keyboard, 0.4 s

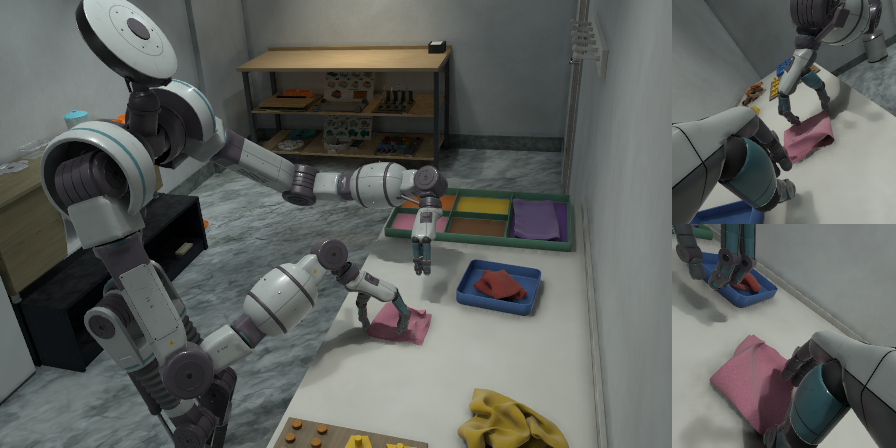R 53 985 1340, 5 100 -1, 97 -5 -25, 71, tips 21 12 153, 30 104 155, 6 104 155. L 180 926 1517, -3 98 -17, 17 18 97, 14, tips 21 -41 153, 29 -75 154, 6 -75 155. Base. Camera 1024, -3 45 89, 100 7 0

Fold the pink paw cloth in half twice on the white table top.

R> d9 f6 s3 L> x1
